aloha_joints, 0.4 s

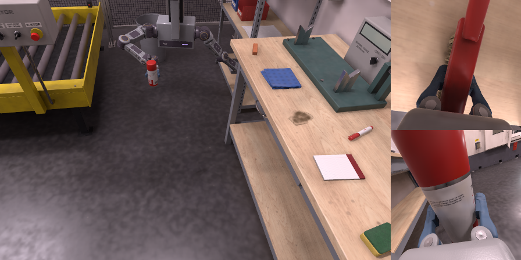R joints 96 39 64 110 -31 65 -99, 546 -121 620, 100 8 0, 8 -100 0, 69. L joints 4 36 -39 29 -20 31 -53, -65 637 136, -7 35 -94, 98 19 0, 29. Torso joints 11. Base. Camera 2011 177 1658, -68 1 -73, -3 100 4
[0.071, 0.627, -0.689, 0.509, -0.346, 0.548, -0.918, 0.41, 1.667, 0.679, 1.111, 1.927, -0.539, 1.137, -1.721, 0.95, 0.011, 0.000, 0.000, 0.000]

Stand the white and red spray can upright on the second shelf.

[0.066, 0.628, -0.685, 0.493, -0.338, 0.536, -0.910, 0.96, 1.667, 0.678, 1.113, 1.926, -0.537, 1.137, -1.720, 0.87, 0.011, 0.000, 0.000, 0.000]
